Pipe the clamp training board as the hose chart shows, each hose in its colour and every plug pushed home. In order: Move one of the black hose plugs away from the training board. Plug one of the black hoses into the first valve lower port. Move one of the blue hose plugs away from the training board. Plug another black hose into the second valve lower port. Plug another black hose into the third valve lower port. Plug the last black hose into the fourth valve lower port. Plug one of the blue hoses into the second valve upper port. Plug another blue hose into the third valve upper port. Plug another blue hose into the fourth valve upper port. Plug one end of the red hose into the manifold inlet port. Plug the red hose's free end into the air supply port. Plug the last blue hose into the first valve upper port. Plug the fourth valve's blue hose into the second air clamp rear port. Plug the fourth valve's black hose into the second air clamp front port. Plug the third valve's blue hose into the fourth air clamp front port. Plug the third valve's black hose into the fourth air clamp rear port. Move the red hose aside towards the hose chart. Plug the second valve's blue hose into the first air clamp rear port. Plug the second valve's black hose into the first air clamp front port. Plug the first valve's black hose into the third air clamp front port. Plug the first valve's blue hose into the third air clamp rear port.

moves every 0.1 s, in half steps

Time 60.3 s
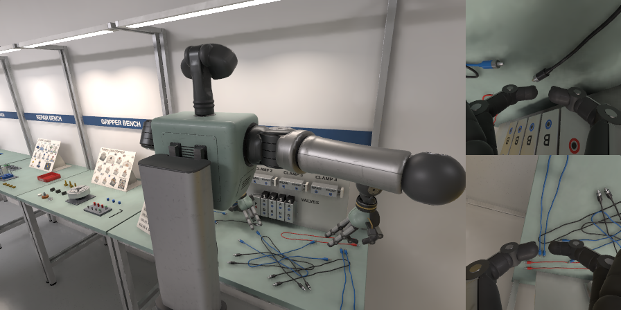C518 R603642433501600509401500515011t500485629i523602630m500513630r477602630e590549358 L521686550541591493490512599012t500515629i523397629m500486630r477398629e425585558

hold
hold
hold
hold
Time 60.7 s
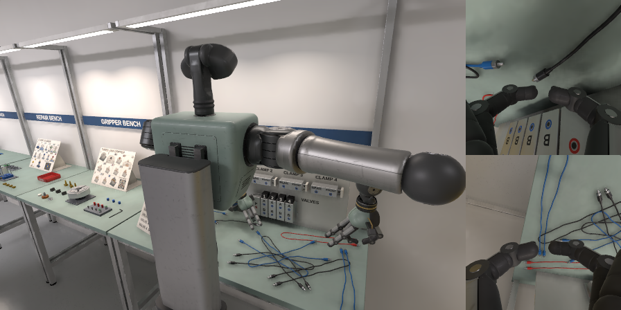C518 R603642433501600509401500515011t500485629i523602630m500513630r477602630e590549358 L521686550541591493490512599012t500515629i523397629m500486630r477398629e425585558

hold
hold
hold
hold
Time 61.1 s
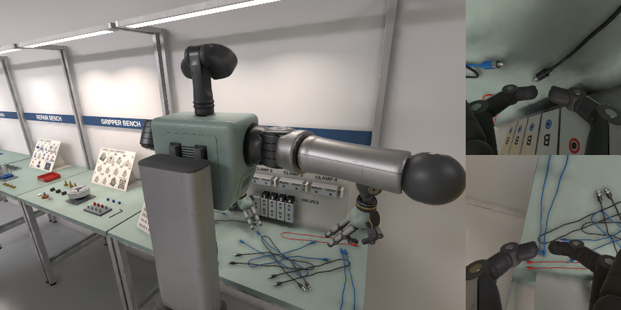C518 R603642433501600509401500515011t500485629i523602630m500513630r477602630e590549358 L521686550541591493490512599012t500515629i523397629m500486630r477398629e425585558

hold
hold
hold
hold
